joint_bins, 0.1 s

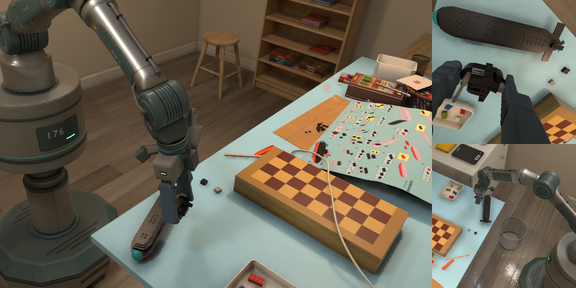R joints 7 54 65 12 56 -32, 755 -48 104, 12 16 -98, -32 94 12, 64. Torso joints 102. Camera 1179 -550 697, -48 68 -56, 78 62 9

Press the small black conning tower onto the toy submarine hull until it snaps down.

130 125 134 130 127 120 176 128
